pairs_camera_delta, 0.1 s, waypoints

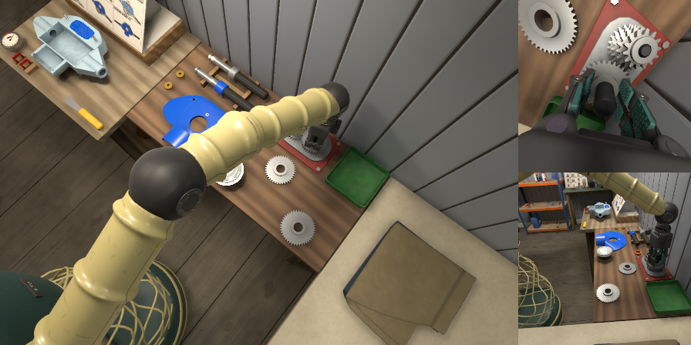R 178 -109 1039, 0 30 95, 39 -88 28, 43. Camera 1030, 0 -30 -95

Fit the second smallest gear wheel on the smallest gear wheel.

position x=+0 y=+1 z=+4 rotation rx=-0.1 ry=-0.1 rz=+0.0 grip=-10
